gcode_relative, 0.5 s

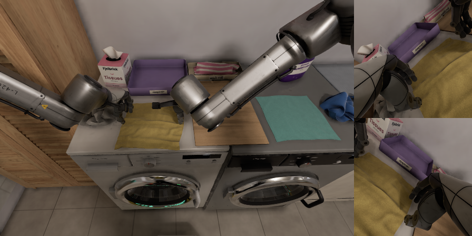R 567 -9 65, 1 0 -100, 100 4 1, 39, tips 14 23 134, 24 79 135, 6 78 135, -11 79 132. L 569 195 65, 2 -1 -100, -99 17 -2, 39, tips 14 -23 134, 25 -78 135, 6 -79 135, -11 -79 132. Base. Head 0 49. Camera 134 1 548, 66 0 -75, 0 -100 0

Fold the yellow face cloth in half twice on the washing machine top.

T1 G91 G1 X3.6 Y-0.2 Z-0.3 A0.0 B0.0 C0.0 S38.4
T2 G91 G1 X2.2 Y0.7 Z-0.2 A-0.1 B0.0 C2.8 S39.4
